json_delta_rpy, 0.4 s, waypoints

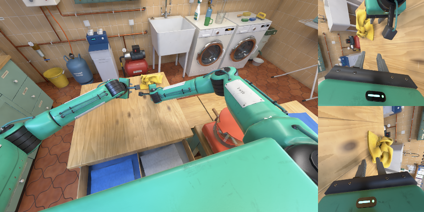R 793 -150 863, 85 0 -53, 53 0 85, 30. L 728 -5 976, 67 -32 -67, -60 28 -74, 36. Base. Camera 130 -21 1514, 59 -17 -78, -28 -96 0

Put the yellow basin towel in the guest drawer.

{"right": {"position": {"x": 11.7, "y": 0.7, "z": -3.3}, "grip": 0.32}, "left": {"position": {"x": 0.1, "y": 0.0, "z": 0.0}}, "base": {"forward": -0.1, "left": 0.0, "turn_left": 0.0}}
